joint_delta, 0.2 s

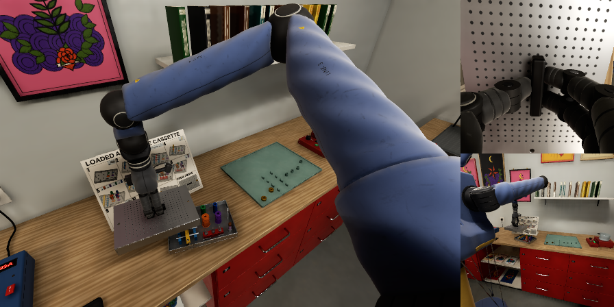R joints 109 20 -112 111 -69 13 0, 668 -4 190, -4 0 -100, -100 0 4, 8, tips 0 -16 176, 15 14 178, -15 14 177. Torso joints 782. Base. Camera 138 -40 753, 73 -34 -59, -42 -91 0

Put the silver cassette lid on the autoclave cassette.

R505560484526494492497492t500526486i500480491m500481491 B500500500
